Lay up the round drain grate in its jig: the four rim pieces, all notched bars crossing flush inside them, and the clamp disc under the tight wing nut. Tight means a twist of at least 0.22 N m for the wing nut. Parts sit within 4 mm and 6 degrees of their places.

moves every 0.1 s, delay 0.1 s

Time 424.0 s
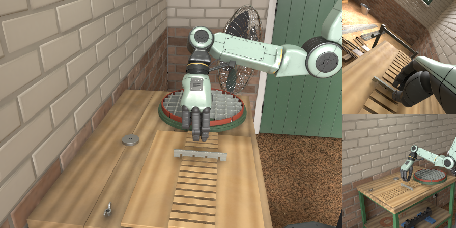C527 R518609440500600499484499401009t519542649i531570650m509570650r487548579e603560463

R499515491499501500500
R499513498
R500509500
R499504500
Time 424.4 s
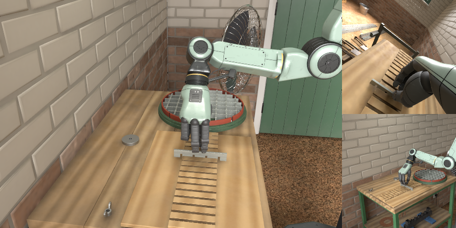C527 R517614436501600499483499401009t519542649i531570650m509570650r487548579e603560461

R500502500
hold
hold
hold
hold
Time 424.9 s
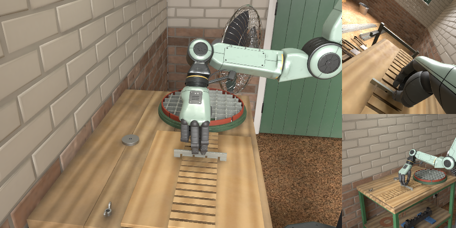C527 R517615436500600498483498401009t519542649i531570650m509570650r487548579e603560461

R501500501
R502502501
R502503501
R502503501500499500500
R502504501
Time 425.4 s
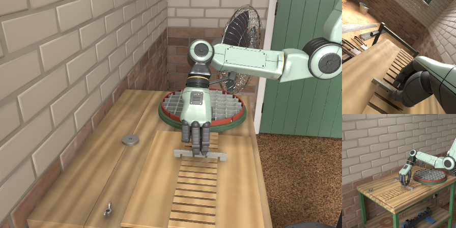C527 R518616436500600498483498401009t519542649i531570650m509570650r487548579e603560461

R501505500
R500505500
R499504500
R499503500
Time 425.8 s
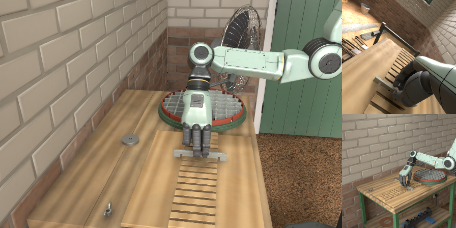C527 R518618437500600498484498401009t519542649i531570650m509570650r487548579e604560461

R500502500
R500502500
R501502501
hold
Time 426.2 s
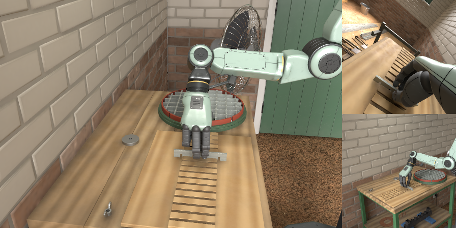C527 R518619437500600498484498401009t519542649i531570650m509570650r487548579e604560461

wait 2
Rt500501500m500499500
R499500501t500505499i500498500m499497499r500500499
Rt500501500i500499500m500498500r500500501
R499499501t500503500i500496500m500496500r500500501
R499499501t500503500i500495500m500495500
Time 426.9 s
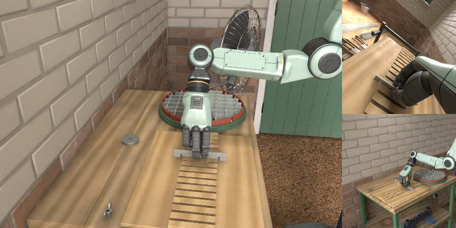C527 R518619437500600498484498401005t520545648i531568650m508568650r487548579e603560461

Rt500502500i500495500m500499500
Rt500504499i499498499m500498499r500500499
Rt501512496i499495498m499494497r500500497
Rt502520493i498492496m499491495r500500496
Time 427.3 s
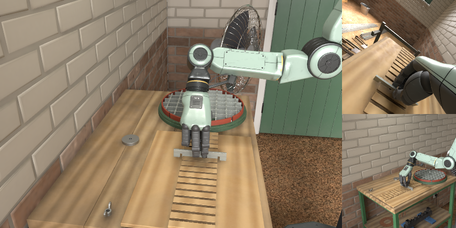C527 R518619437500600498484498401003t519545649i531566651m508567650r487548580e603560461

Rt502520492i498491496m499490495r500500496
Ri498490496m499490495r500500497
Rt502519493r500500497
Rr500500497
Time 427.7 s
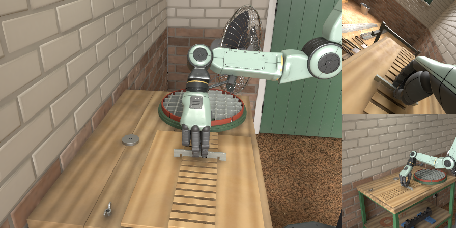C527 R518619437500600498484498401000t519547648i531566650m508566650r487548575e603560461

R500499501r500501497
R500498501r500501497
R500496501
R500494501r500501497
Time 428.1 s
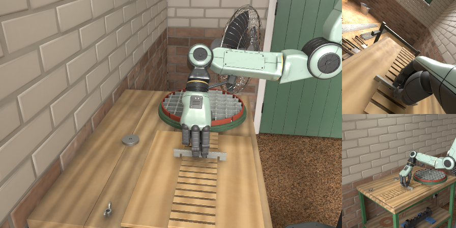C527 R518619437500600498484498401000t519547648i531566650m508566650r487549571e603560462

R500492500
R500490500
R500488500r500502499
R500487501
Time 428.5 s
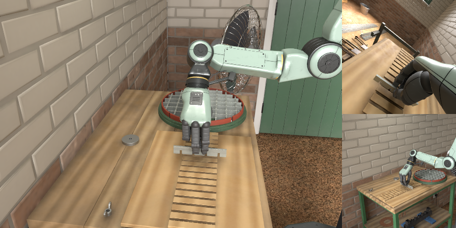C527 R517617437500600498484498401000t519547648i531565650m508566650r487550568e603560462

R500484506
R501482513499500500500
R503486526498500500500
R505492537497499500500
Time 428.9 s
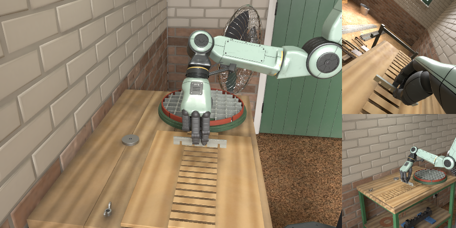C527 R518609440500600498484498401000t519547648i531565650m508566650r487552567e603560463

R504495542497499500500
R503497543497500500500
R502499543498500500500
R502500544499500499500
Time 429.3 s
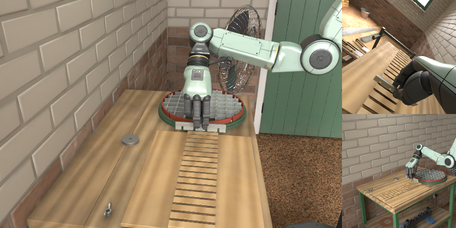C527 R519606458499600493484493401000t519547648i531565650m508566650r487552567e602559469

R503500544499500499500
R503502542
R502502537500500500500
R503502532
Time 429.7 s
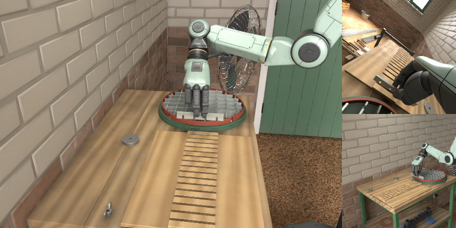C527 R521607475499600490484490402000t519547648i531565650m508566650r487552567e599557477

R503503524
R503505516500500500500
R502507509
R501507504
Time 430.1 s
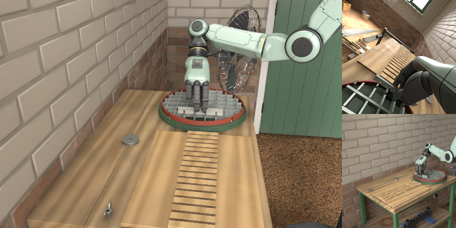C527 R522609488499599490484490402000t519547648i531565650m508566650r487552567e598555482

R500505501
hold
hold
hold
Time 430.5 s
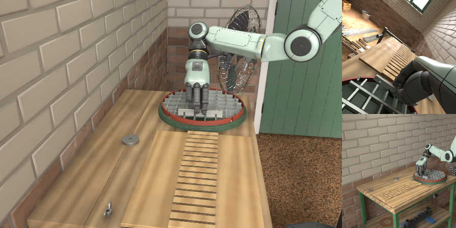C527 R522611489499599490484490402000t519547648i531565650m508566650r487552567e597554483

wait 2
R499501500
hold
R499502500
R500503500
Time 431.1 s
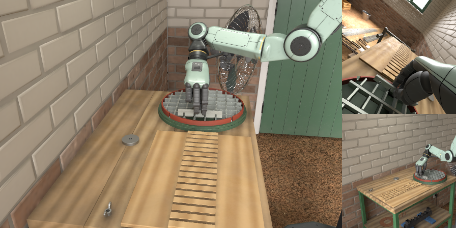C527 R522611489499599490484490402000t519547648i531565650m508566650r487552567e597554483

R501503500
R500503500
R500503500
R500503500
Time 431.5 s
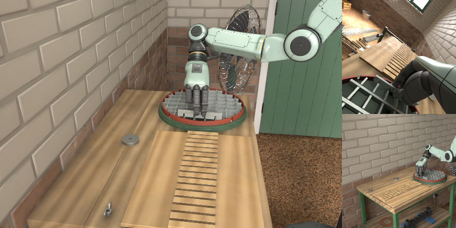C527 R522613489499599490484490402000t519547648i531566650m508566650r487552567e597554483

R500502500
R500502500
hold
R500501499
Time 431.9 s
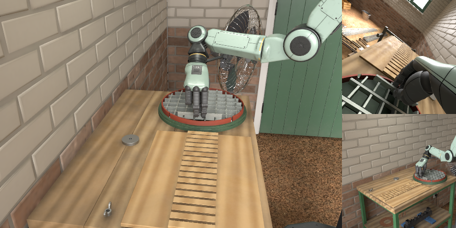C527 R522614489499599490484490402000t519547648i531566650m508566650r487552567e597554483

Ri497489496
hold
hold
R501499500
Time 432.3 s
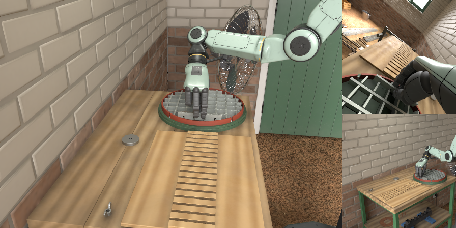C527 R522615489499599490484490402000t519547648i531565650m508566650r487552567e597554483

hold
hold
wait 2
Rt501510497i499495498m500495498
Rt500499500i500499500m500499500
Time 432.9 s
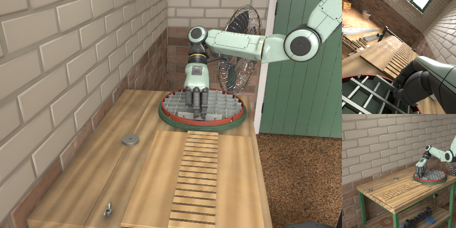C527 R522615489499599490484490402000t519547648i530565650m508566650r487552567e597554483

Ri500501500m500501500
hold
Rt500500499i500501500m500501500
Rt500498500i500503500m500503500r500499502
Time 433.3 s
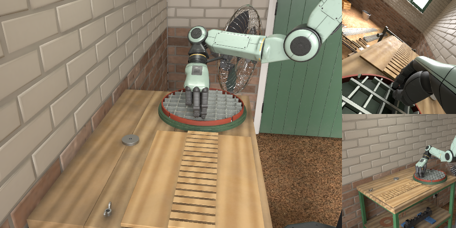C527 R522615489499599490484490402003t519545649i530567650m508567650r487552567e597554483

Rr500498506
Rr500499506
Rr500499507
Rr500499506
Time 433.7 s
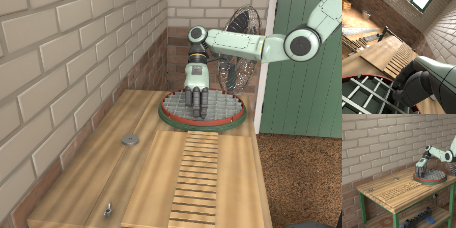C527 R522614489499599490484490402007t519543648i530569650m508570650r487550573e597554483

Rr500498505
hold
hold
R500494499501501500500
R498487498502503500500t500498500i500502500m500502500
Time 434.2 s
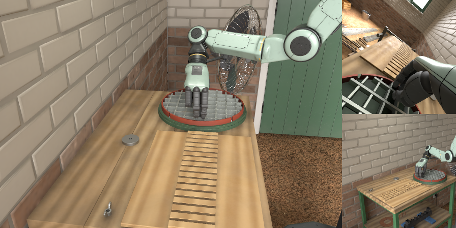C527 R522615489499599490484490402008t519543648i530569650m508570650r487548579e597554483

R496484496503506500500
R493484494503509500500
R488486491502512499500t500497500i500503500m500503500
R483488489502515499500t500498500i500501500m500501500
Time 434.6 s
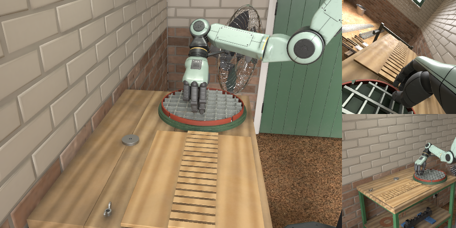C527 R521609488499600493478493403011t519541648i530571650m508571650r487548579e599556480

R480490490502517500500t501495500i500504500m500504500
R479491490501517500500t501498500i500501500m500501500
R477493491501517500500t500496500i500504500m500504500
R475494490501517500500t500499500i500502500m500502500
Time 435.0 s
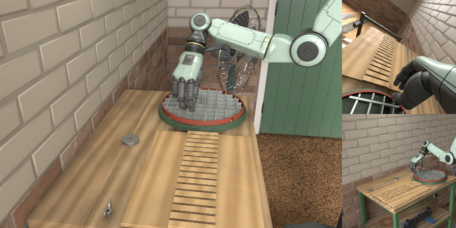C527 R512604483499600497453497412019t520537648i530574650m508575650r487548579e600557477

R475495491501517500500t500496500i500505500m500505500
R475495491501516500500t500499500i500501500m500501500
R475495490500516501500t500496500i500504500m500504500
R476496489500517501500t500498500i500501500m500501500
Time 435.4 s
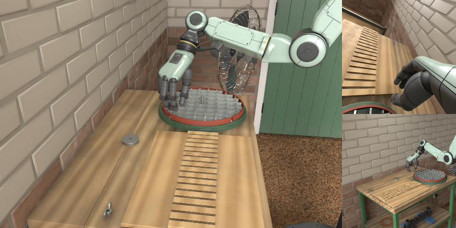C527 R501601479500600499432499427025t519534648i530578650m508579650r487548579e597556475

R478496490500517501500t500495500i500504500m500504500
R478496491500517501500t500499500i500501500m500501500
R478496491501517501500t500496500i500504500m500504500
R478495492501517500500t500499500i500501500m500501500
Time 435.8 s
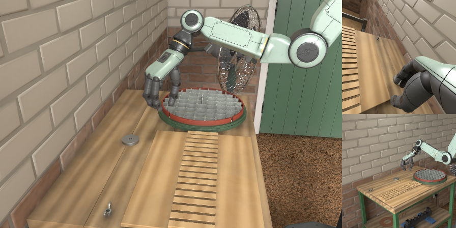C527 R491599475499600498415499447032t519531648i530581650m508582650r487548579e595555472

R478494492500516501500t500495500i500504500m500504500
R479494492500516501500t500499500i500501500m500501500
R480495492501517501500t500496500i500504500m500504500
R480496492501517501500t500499500i500501500m500501500
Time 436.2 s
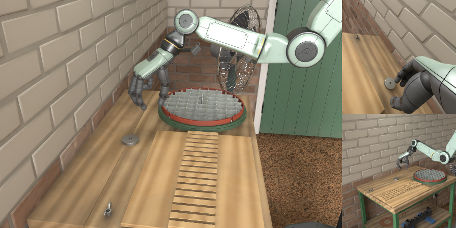C527 R482597472499600499406499467038t519528648i530584650m508585650r487548579e591554468

R479497492500517500500t500496500i500504500m500504500
R478496493500516500500t500499500i500501500m500501500
R481498494501515501500t501496500i500504500m500504500
R484499494501513501500t501499501i500501500m500501500
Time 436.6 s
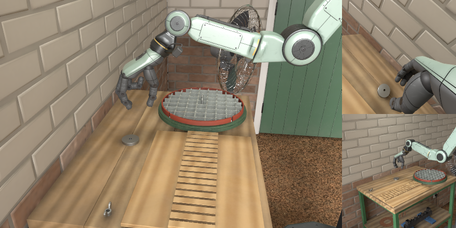C527 R472595468499600499400499496045t519525648i530588650m508588650r487548579e586551465

R488499495500510500500t500495501i500504500m500504500
R490498496500508500500t500499500i500501500m500501500
R493498497501506500500t500496500i500504500m500504500
R495498498501504501500t500494500i500506500m500506500
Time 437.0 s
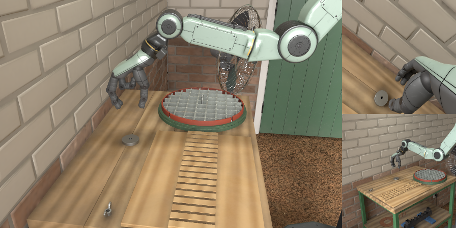C527 R466595466499600499401499513052t519521649i530591650m508592650r487548579e581548462

R497499499t500491500i500509500m500508500
R499500500500500500500
R500500500
hold
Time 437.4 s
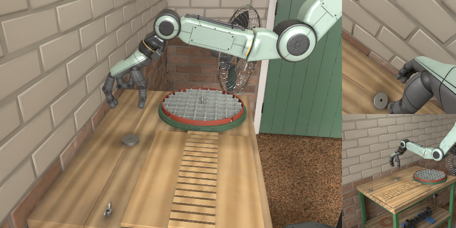C527 R464594466498600500401498516067t519513649i531600650m508599650r487548579e580547461

hold
hold
R500502500m500501500
R500507500e500508500
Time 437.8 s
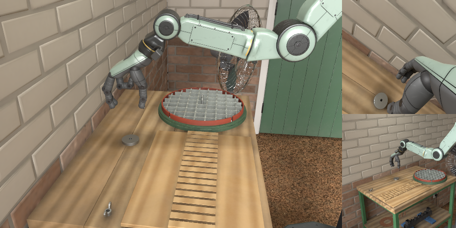C527 R464594466498600500401499516069t519512649i531601650m508600650r487548579e580547461

R500515500e500517500
R500522500e501522500
R500526500e501522500
R500525500e501521500
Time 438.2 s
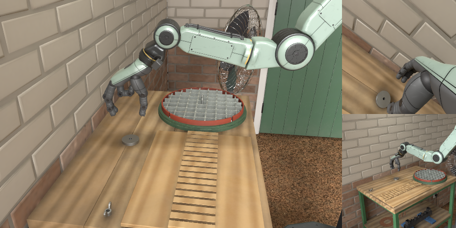C527 R464602466498600500401499516070t519512649i531601650m508601650r487548579e580553461

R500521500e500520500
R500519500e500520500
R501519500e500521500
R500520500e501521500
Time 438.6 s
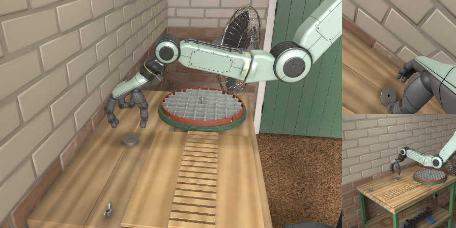C527 R464612466499600500401499516070t519512649i531601650m508601650r487548579e580563461

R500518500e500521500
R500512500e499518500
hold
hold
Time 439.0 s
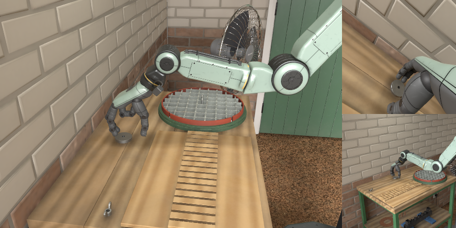C527 R464619466499600500401499516070t519512649i531601650m508601650r487548579e580571461

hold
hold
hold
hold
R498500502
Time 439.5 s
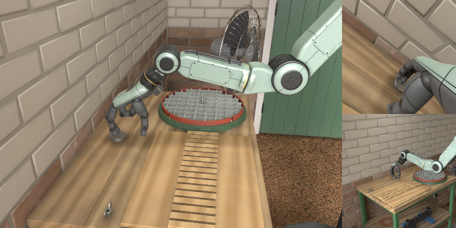C527 R464619466499600500401499516070t519512649i531601650m508601650r487548579e580572461

R497500503
R495499504
R495499504
R495499503
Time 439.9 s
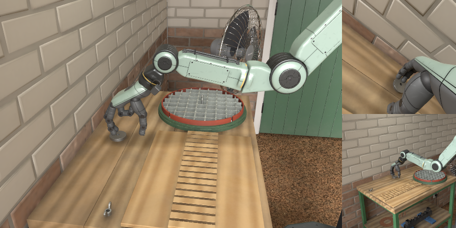C527 R463619467499600500401499516070t519512649i531601650m508601650r487548579e579571462

R495500503
R495500503
R495501503
R495501503
